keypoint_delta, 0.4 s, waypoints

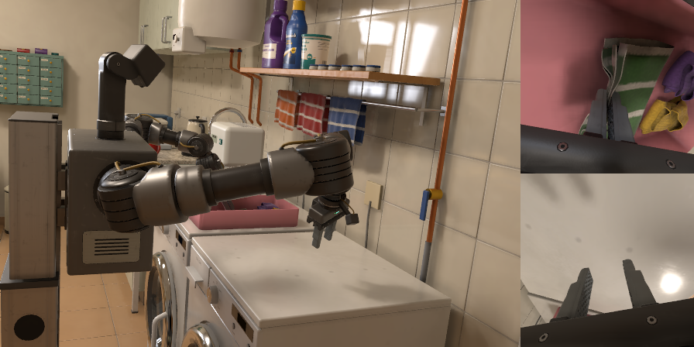R 199 400 1296, -2 91 41, -69 28 -66, 39. L -64 499 1852, 46 87 18, 81 -49 32, 4. Base. Camera 1375, 2 18 98, 100 -8 0

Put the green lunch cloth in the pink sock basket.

R500500500 L503499501499501500483507494
